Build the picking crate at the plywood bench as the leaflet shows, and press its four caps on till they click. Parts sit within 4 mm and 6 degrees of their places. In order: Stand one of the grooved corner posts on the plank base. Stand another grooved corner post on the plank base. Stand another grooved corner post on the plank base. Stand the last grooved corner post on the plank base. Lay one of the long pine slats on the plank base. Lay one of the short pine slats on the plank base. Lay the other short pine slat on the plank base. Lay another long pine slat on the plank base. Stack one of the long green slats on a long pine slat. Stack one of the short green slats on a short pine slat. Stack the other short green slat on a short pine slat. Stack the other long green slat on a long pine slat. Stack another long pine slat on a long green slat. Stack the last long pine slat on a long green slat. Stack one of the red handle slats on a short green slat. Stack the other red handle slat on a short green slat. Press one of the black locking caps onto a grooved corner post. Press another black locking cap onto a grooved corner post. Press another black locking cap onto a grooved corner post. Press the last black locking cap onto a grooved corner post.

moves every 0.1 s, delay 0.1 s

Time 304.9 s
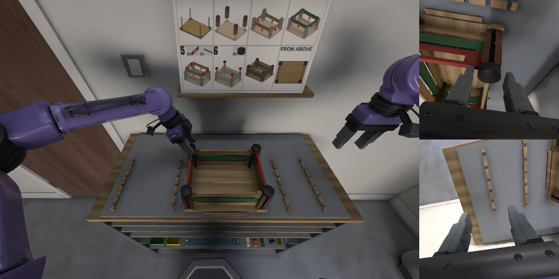C547 R603590322500600499400500501059e628563248 L480615343539592497506500600048e399551287

L496482499
L492478498501500500504e493495493
L487479495
R500500500 L478482491500500501503
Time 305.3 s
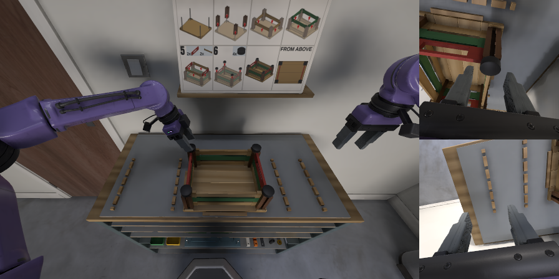C547 R603590322500600499400500501059e628563248 L478609342539592498506500600052e396549285

L470484487500499501500
L462485482500499501505
L455485478500498501500
L450484474499498502505
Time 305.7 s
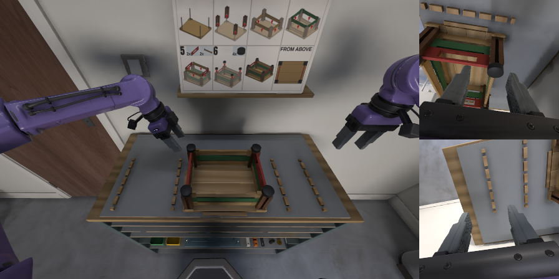C547 R603590322500600499400500501059e628563248 L466604337538592499505499600058e388548276

L447483473499498502500e465508461
L449484473499499503504e468511462
L453486475499499502500
L459488478499499502500
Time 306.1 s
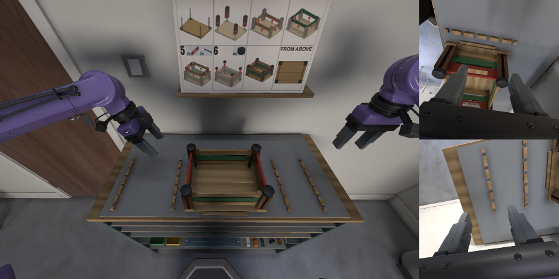C547 R603590322500600499400500501059e628563248 L449598328536593500503499600067e376551264

L466489482499499502500
L474492487499499502503
L482494491
L489497494
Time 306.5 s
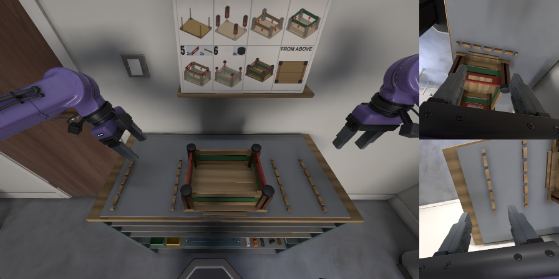C547 R603590322500600499400500501059e628563248 L440595323535594500501500600070e372554256

hold
hold
hold
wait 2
L499500500
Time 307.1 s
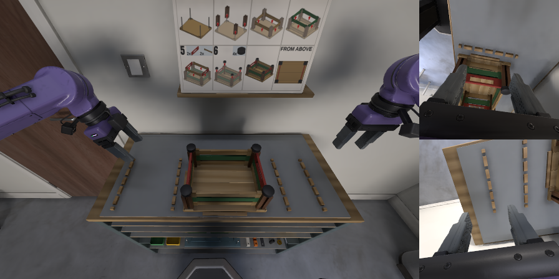C547 R603590322500600499400500501059e628563248 L438594323535594499501500600070e371554255

hold
hold
L500500500
hold
hold
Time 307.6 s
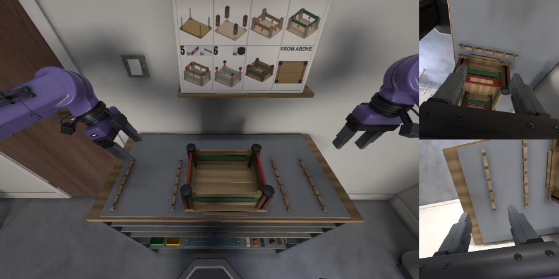C547 R603590322500600499400500501059e628563248 L438594323535594499501500600070e371554255

hold
hold
hold
hold
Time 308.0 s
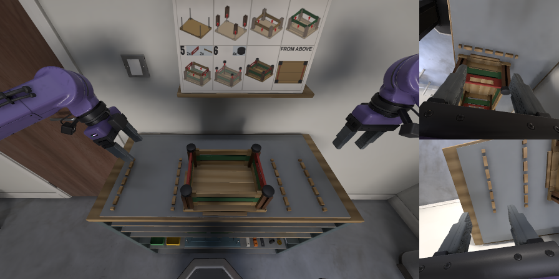C547 R603590322500600499400500501059e628563248 L438594323535594499501500600070e371554255

done
